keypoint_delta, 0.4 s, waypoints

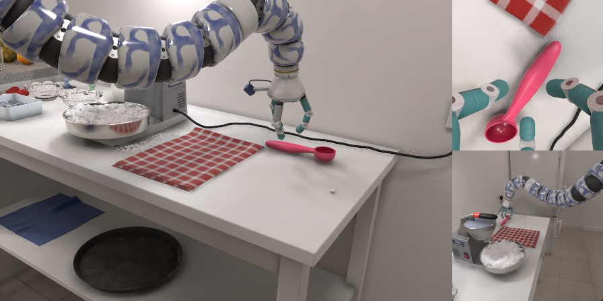R 166 332 1027, 12 98 18, 52 -22 83, 46, tips 0 -31 147, 27 15 147, -27 15 147. Camera 406, 1 36 93, 100 -3 0

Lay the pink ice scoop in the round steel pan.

R519536535486497475483515470i500500500m500500500
